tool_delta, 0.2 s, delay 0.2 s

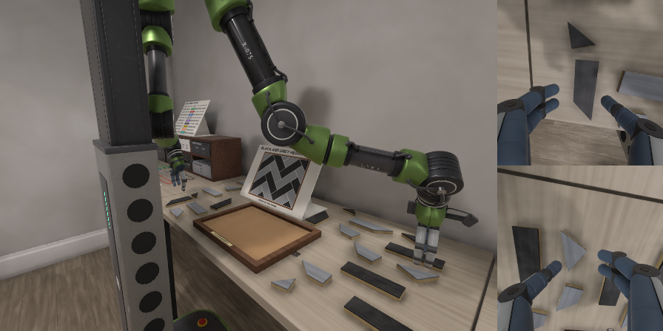R 442 353 537, -1 100 -2, -59 -2 -81, 51, tips 0 -35 146, 12 33 147, -12 33 147. L -348 346 1126, -3 99 12, 64 11 -76, 59, tips 0 39 145, 12 -38 146, -12 -38 146. Base. Camera 1235, 0 21 98, 100 1 0

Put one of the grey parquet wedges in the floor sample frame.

R496489529499500499501t500500500i500500500m500500500 L500500500500500500501t500500500i500500500m500500500 B500500500
